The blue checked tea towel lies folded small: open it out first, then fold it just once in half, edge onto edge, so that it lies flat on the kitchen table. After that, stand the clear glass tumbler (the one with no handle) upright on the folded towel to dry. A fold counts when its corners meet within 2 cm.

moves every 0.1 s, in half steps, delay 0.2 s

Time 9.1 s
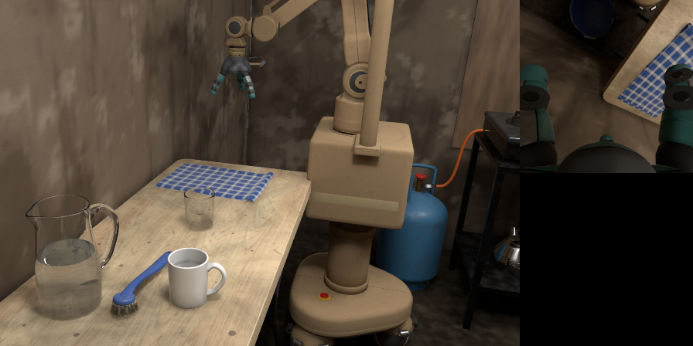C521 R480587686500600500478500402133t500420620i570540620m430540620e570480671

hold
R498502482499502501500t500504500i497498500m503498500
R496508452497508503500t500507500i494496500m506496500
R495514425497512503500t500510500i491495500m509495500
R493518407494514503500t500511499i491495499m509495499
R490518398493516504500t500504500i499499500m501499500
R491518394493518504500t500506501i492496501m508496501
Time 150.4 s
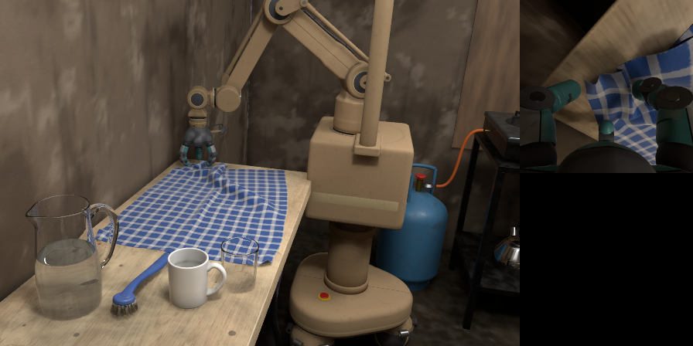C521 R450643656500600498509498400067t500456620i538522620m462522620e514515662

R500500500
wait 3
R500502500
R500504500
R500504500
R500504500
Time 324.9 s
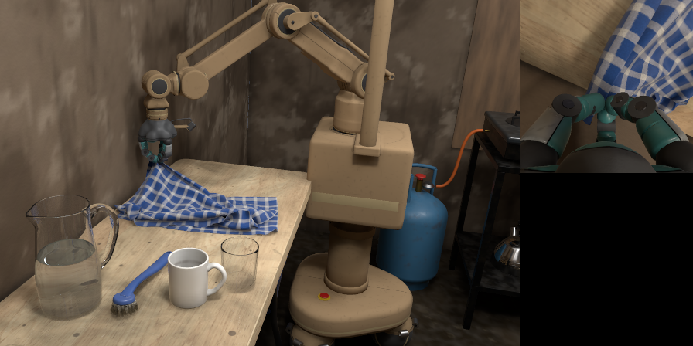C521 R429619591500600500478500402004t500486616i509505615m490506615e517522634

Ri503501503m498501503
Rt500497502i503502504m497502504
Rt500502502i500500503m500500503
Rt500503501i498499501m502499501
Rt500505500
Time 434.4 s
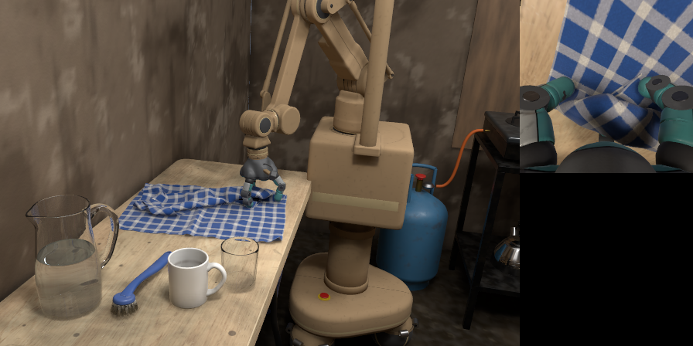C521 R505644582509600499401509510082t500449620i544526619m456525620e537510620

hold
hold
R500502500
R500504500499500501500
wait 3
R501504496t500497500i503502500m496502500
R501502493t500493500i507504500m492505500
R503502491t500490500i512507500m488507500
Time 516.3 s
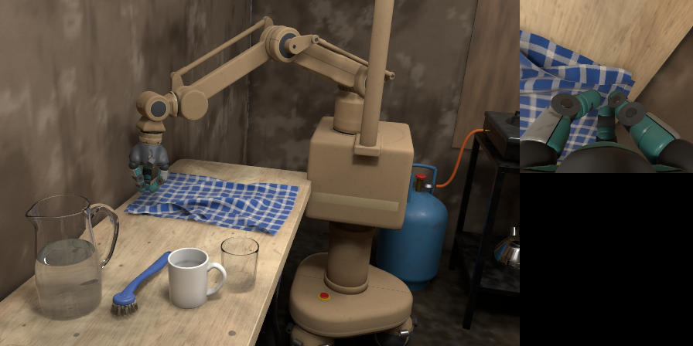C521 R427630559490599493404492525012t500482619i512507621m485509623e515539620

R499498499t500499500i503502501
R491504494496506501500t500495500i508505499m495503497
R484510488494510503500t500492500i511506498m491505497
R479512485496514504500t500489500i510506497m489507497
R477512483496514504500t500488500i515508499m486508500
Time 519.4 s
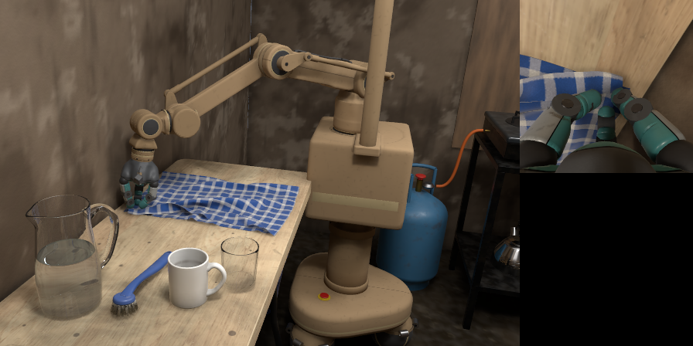C521 R419643560486598490407490535015t500482620i515509623m485509623e511552620

R490500476496500507500
R493502476
R493502479496500504500
R493500482497500506500
R496500485496500507500
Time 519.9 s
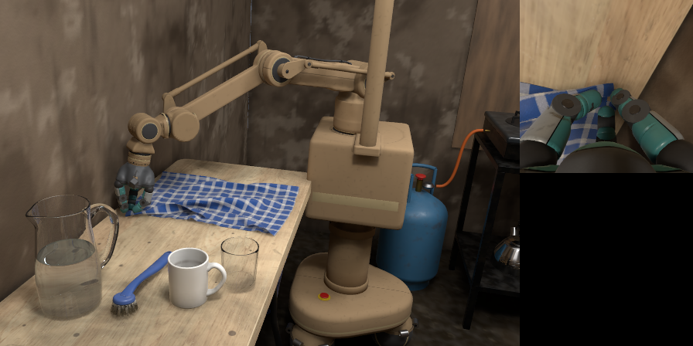C521 R417643554481597487408487536014t500482620i515509623m485509623e511556618

R497500486494500509500
R497498486494500509500
R496498485496500510500
R496496487497502509500
R498486490497502506500
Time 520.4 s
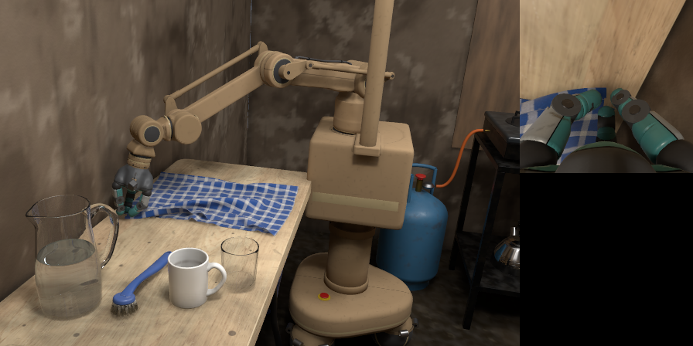C521 R415643549474595483409482537014t500482620i515509623m485509623e512556617

R501476493497500503500
R507468501500498500500
R513464510503500494500
R521464518507500487500
R527468526511500483500
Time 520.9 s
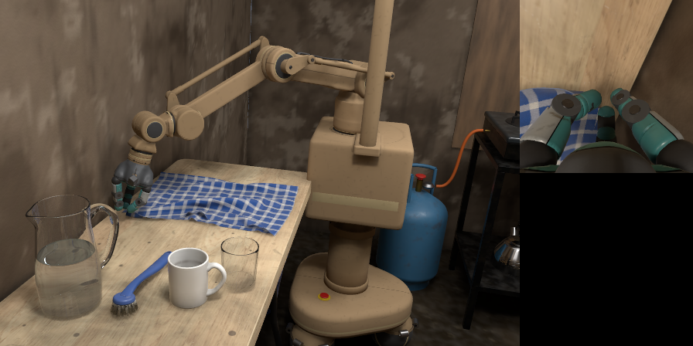C521 R416637549473595483409481537014t500482620i515509623m485509623e514551617

R527472526511500483500
R523476522508500486500
R514486514506500491500
R506494506
hold
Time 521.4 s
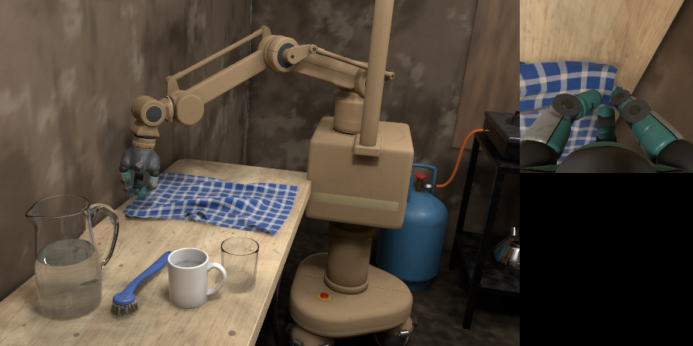C521 R422631554485598490407489536014t500482620i515509623m485509623e514545618

hold
R494506497500498506500
R489514495502494513500
R486518492502494516500
R487518490500494517500
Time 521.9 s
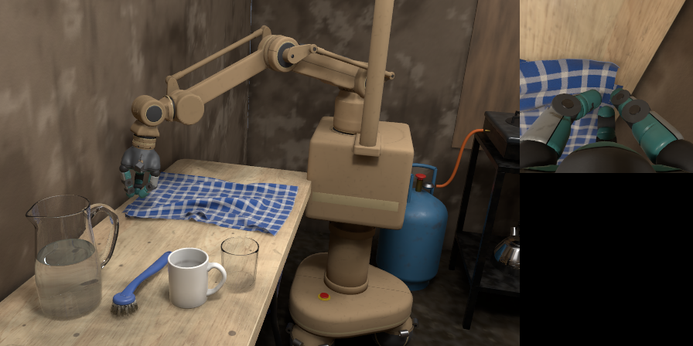C521 R421632554481598490407486534014t500482620i515509623m485509623e514545618

R487518490500494517500
R487518490502494518500
R487518490503494517500
R490516490502494516500
R493518490
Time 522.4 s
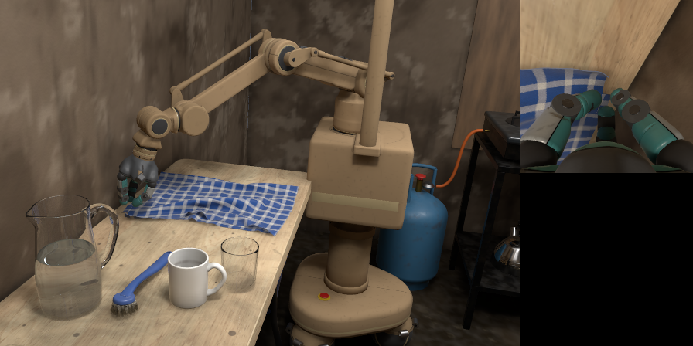C521 R417637551469594490408473529014t500482620i515509623m485509623e515547616

R496520490
R496518487
R498514487
R500512486
R500508489
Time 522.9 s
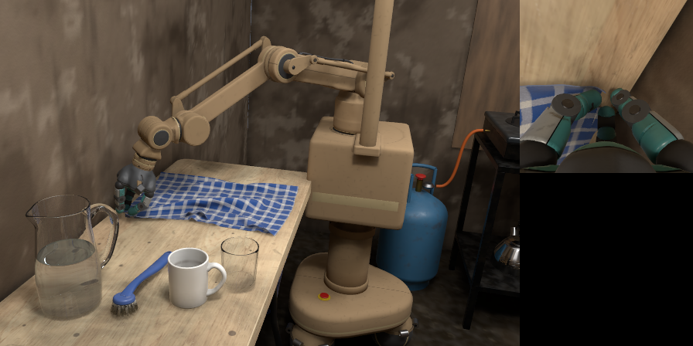C521 R416642548464593490409468527014t500482620i515509623m485509623e515552614

R500504492
hold
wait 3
R501502501
hold
R500502500
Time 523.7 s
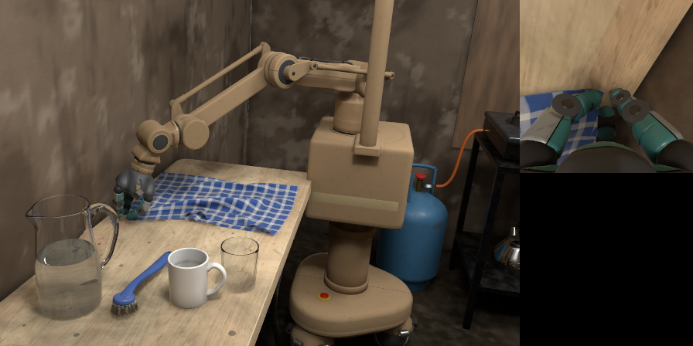C521 R415643546464593490409468527014t500482620i515509623m485509623e515556613

R500502500t500499500
R500504500
hold
R499504501t500498501
R499506501t500497502
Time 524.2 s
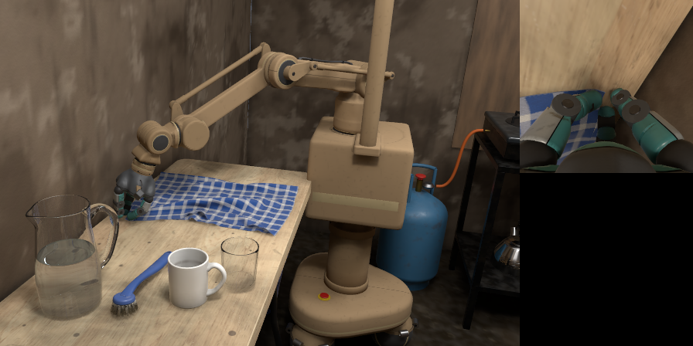C521 R416644546464593490409468527013t500483618i515509623m485509623e515557613

R500500500
Rt500496502
Rt500496502
Rt500496502
Rt500496502
R500500500t500495502
hold
R497502503501500501500t500495502
R497502506503500503500
R496502507504500504500
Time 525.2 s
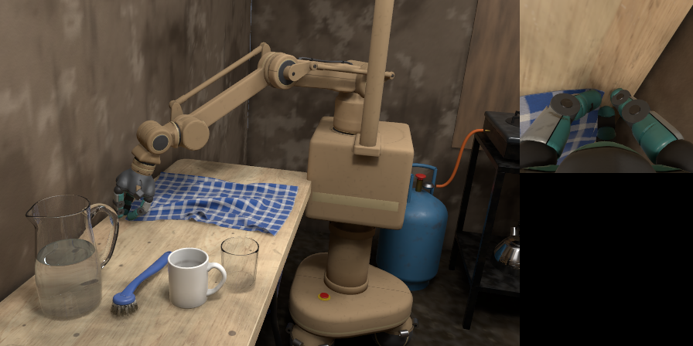C521 R415644546464593490409468527014t500482619i515509623m485509623e515557613

R494502509504500504500t500497502
R494504509504500504500
R494504509504500504500
R493504510504500504500
R492502511504502504500t500496503
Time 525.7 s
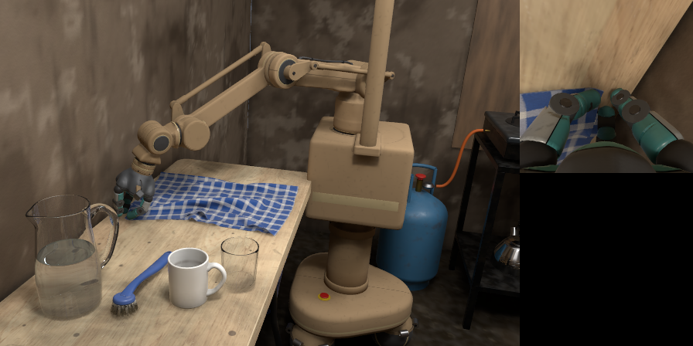C521 R415643548461592493410465526015t500481619i515509623m485509623e515556613

R492502514
R492504514503500503500
R492504514503500503500
R492504514503500503500
R490504516504502501500
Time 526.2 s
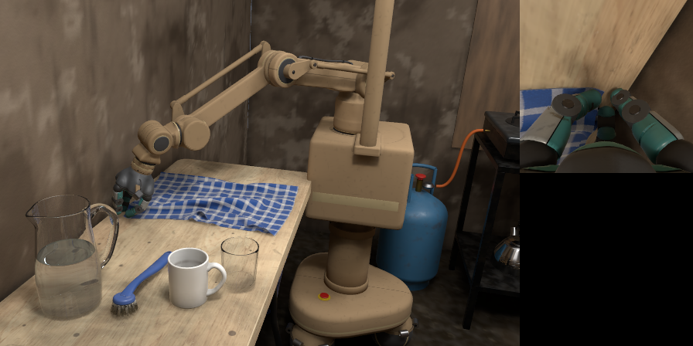C521 R413643551459591495411462526014t500482620i515509623m485509623e515556614

R492504517504502501500
R495504511
Rt500495502
hold
hold
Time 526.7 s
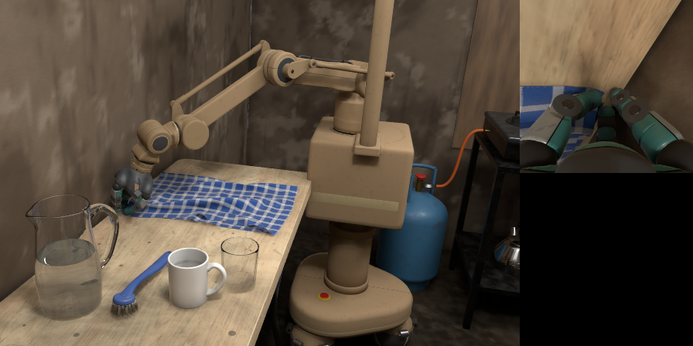C521 R412643554458591498412460526014t500482620i515509623m485509623e514555615

R499496501
R499490501t500495501
R500486503
R503486500499500499500t500500499
R504490499499498496500t500503499
R504492499498498493500t500504499
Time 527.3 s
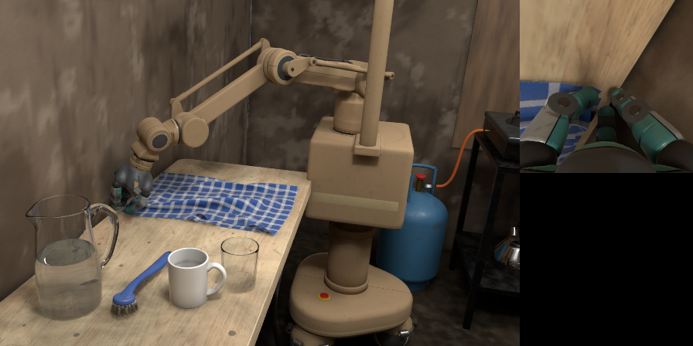C521 R412641554458591498412460526017t500478621i515509623m485509623e514554615

R506492500497500492500
R507494498497500492500
R507494498497500492500
R507494498497498492500
R506494500496498493500
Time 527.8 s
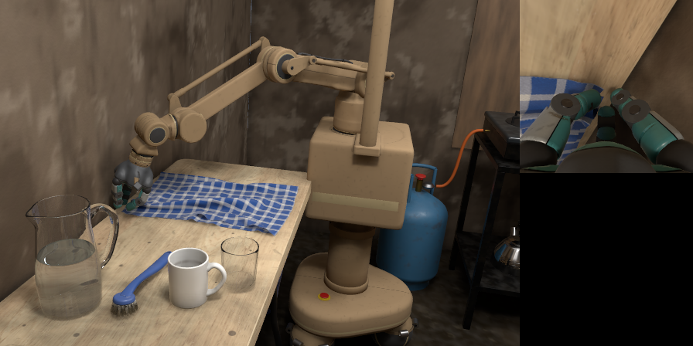C521 R413640553465594496409467526015t500481620i515509623m485509623e514553616

R506494500496500493500
hold
hold
hold
R506488506t500496500i503502498m497502498
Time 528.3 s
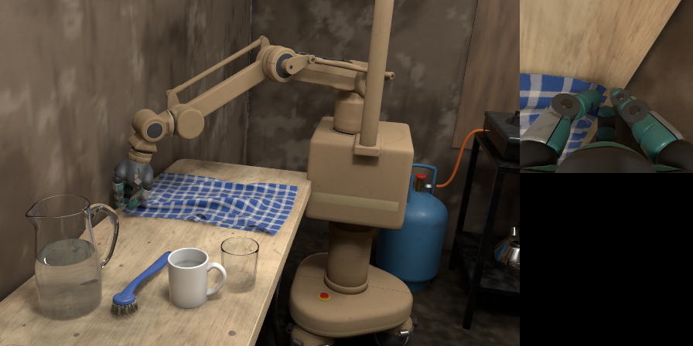C521 R414639553469595493408472526014t500482620i515509623m485509623e513552616

R511480511t500493500i507504497m493504497
R514480517501500496500t500490500i511506498m489506498
R514486520503500491500t500489500i515509500m485508500
R513492521503500489500t500488500i513508500m487508500
R514494522503500486500t500489500i511507500m489506500
R515496525503500486500
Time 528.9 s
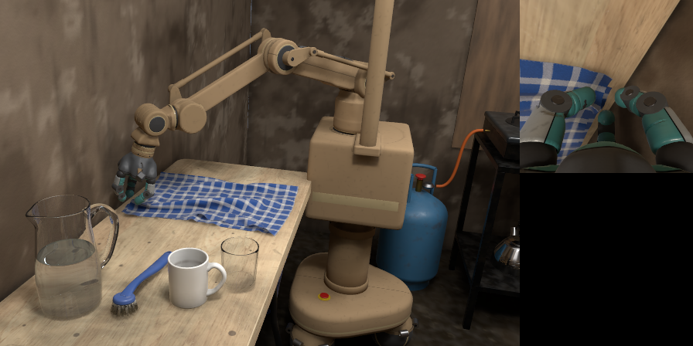C521 R417635557473596494407475526036t500471620i524514620m476514620e514546618

R515496525503500486500
R514496522503500489500
R513496518503500489500
hold
R501500504
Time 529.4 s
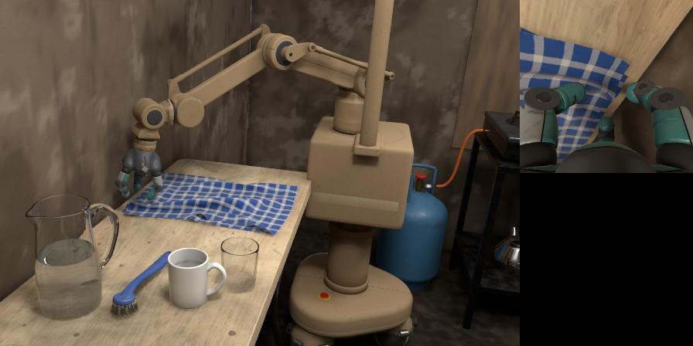C521 R421634562483599496404485525055t500462620i533519620m468519620e513544620

hold
hold
R497500486497500503500t500502500i498499500m502499500
R493502473494500506500t500506500i495497500m505497500
R490504465492498509500t500509500i492495500m508495500
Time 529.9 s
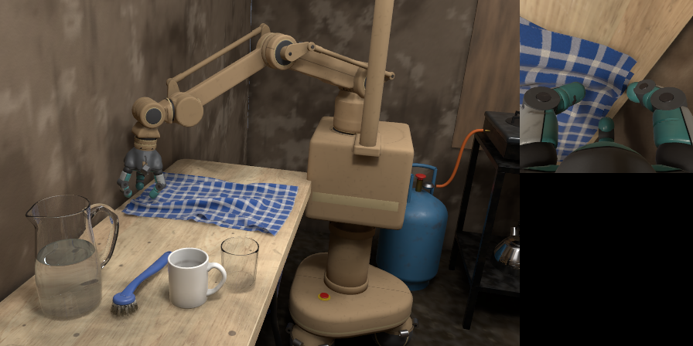C521 R421634564486599497404488525055t500462620i533519620m467519620e513544621

R490504465490498507500t500511500i490494500m510494500
R491504466490500507500t500511500i489494500m511494500
R494504469493500507500t500512499i489493502m511494502
R497502480496500504500t500506500i494496500m506496500
R498500493t500506499i493496501m506496501
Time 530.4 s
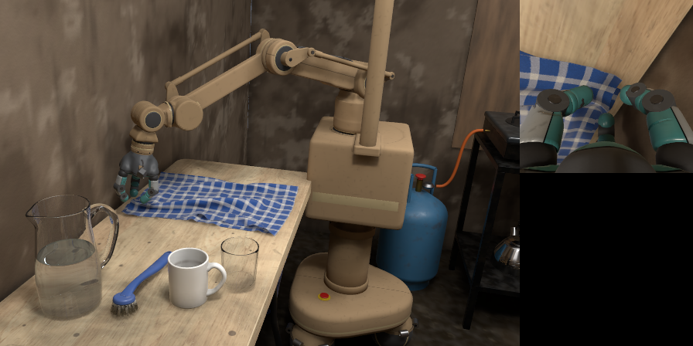C521 R419635555481598490405484526035t500473620i524514621m476514620e513548618

Rt500502499i493496498m506496498
Rt500505497i489493496m511494496
Rt500501500i497498500m503498500
R500508500t500503499i495497497m505497497
R499520501t500505497i493496493m507496493
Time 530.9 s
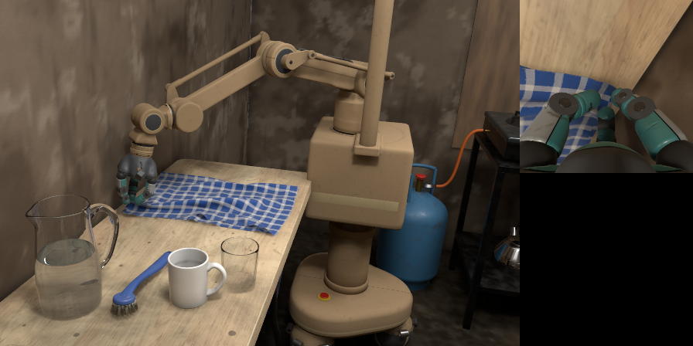C521 R418636553479597488405483526014t500481619i514508622m486508621e513549618

R497526500t500499501i503502501m498501501
R497524500t500499501i502501502m498501502
R497518506501500501500t500501500i498499500m502499500
R499510513t500498501i503502502m497502502
R497504517503500503500
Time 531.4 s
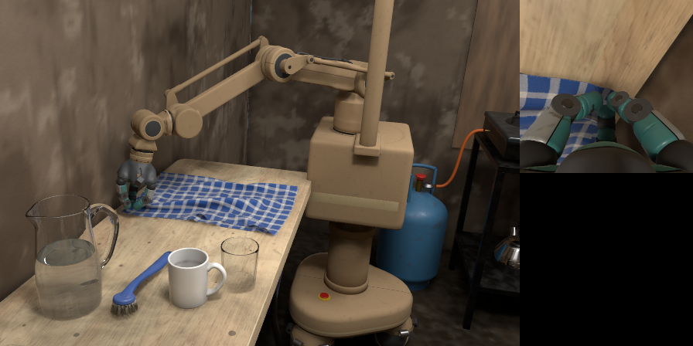C521 R418641553479597488405483526008t500484618i512507620m488507620e513553617

R497500517504500501500
R497498517504500501500t500499501
R497498517504500501500
R499498516504500501500
R499500513504502501500
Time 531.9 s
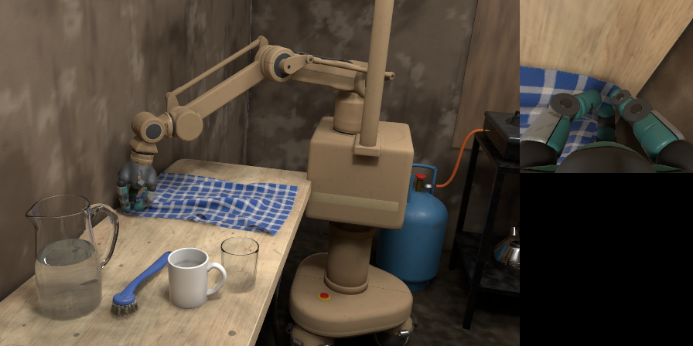C521 R417642557477597491405480526014t500482619i514508622m486508622e512552618

R500500508
hold
hold
R500498500
hold
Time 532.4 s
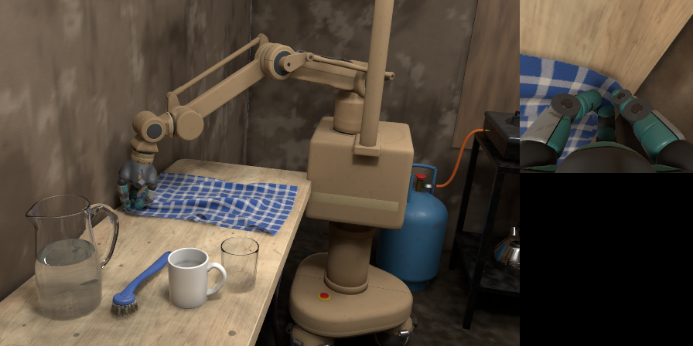C521 R417642559477597494406479526014t500482619i515509622m486508622e512551619

R500498506501500501500
R500498508
R500498511503500503500
R500498511503500503500
R500498511503500503500
R499498510
R499500507501500501500
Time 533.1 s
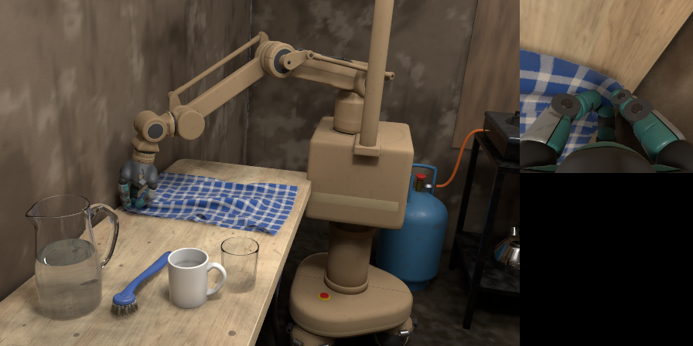C521 R417642562475597496406477526014t500482619i515509622m485508622e512549619

R500500503
hold
hold
R500490500
R503482500
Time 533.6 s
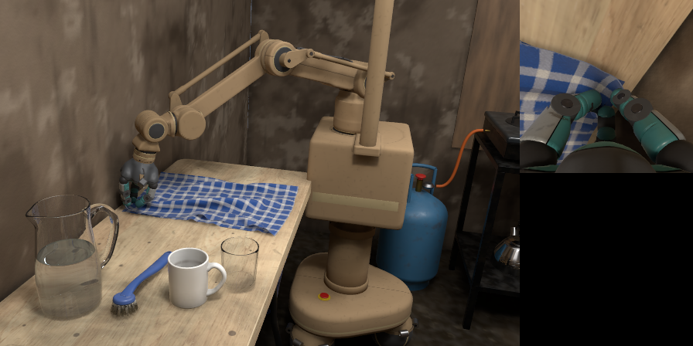C521 R416642563474596496406476525014t500482619i515509622m485508622e512548619

R503478500
R504478501
R507480504500500494500
R513480507501500490500
R516480510500500489500
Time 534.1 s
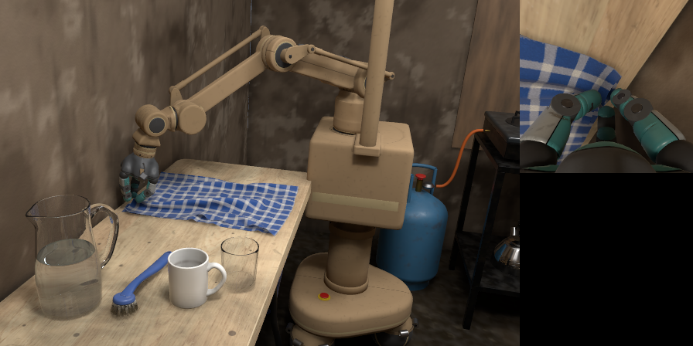C521 R417638563474597496406476525014t500482619i515509622m485508622e513545620

R517480511500500489500
R517482511500500489500
R514484508501500490500
R509490506501500493500
R503496503
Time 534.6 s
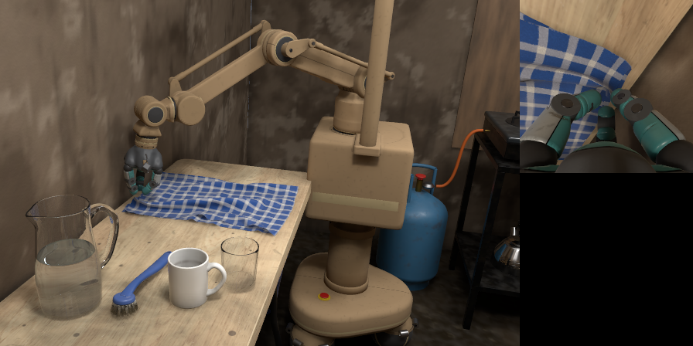C521 R421633565484599497404485525014t500482619i515509622m485508622e514541621

hold
hold
R507498501500492500500t500498500i501500500m499501500
R513498504501484499500t500494500i506504498m494504498
R516498504503480497500t500491500i509505497m491505497
R516498504503478497500t500489500i512507498m488507498
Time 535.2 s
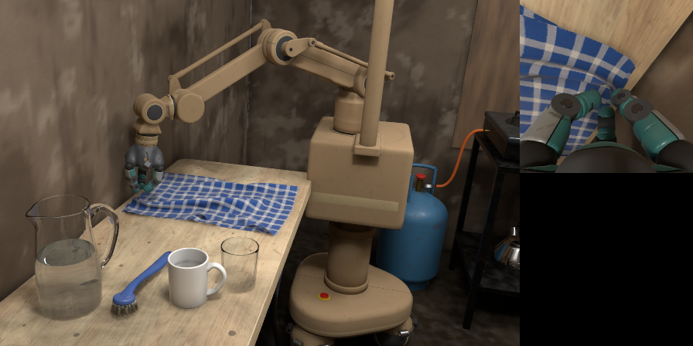C521 R423632566486599497403487521015t500481619i515509622m485509622e514539622

R516498504501478499500t500488500i513507499m487508499
R516498504501478499500t500488500i513507500m487507500
R516498504503478497500t500488500i512507500m488507500
R516498504503478497500t500488500i512507500m488507500
R516498504503478497500
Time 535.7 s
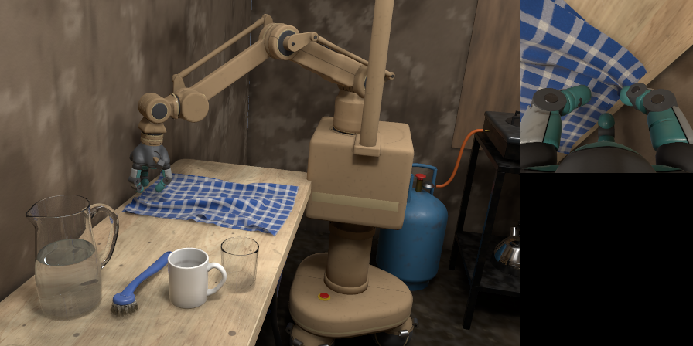C521 R427632567489599496401489502046t500465619i529516619m471517619e515536622

R516498504501478499500
R516498504501480499500
R516498504503480497500t500499500
R516498504503478497500
R516498504503478497500
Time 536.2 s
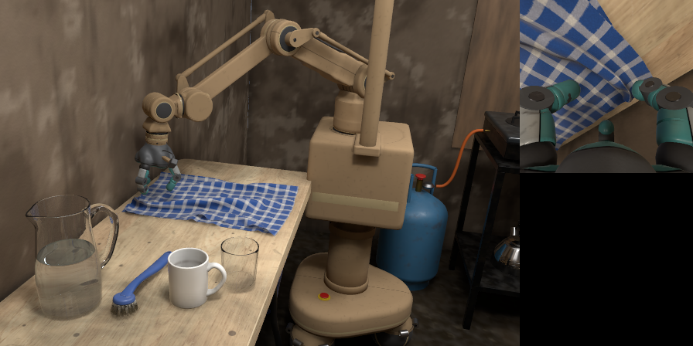C521 R431632568491600496402491482068t500455619i538522619m461522619e516533623

R514498505501478496500
R516498504501478496500
R516498504501478499500
R516498504501480499500
R516498504503480497500
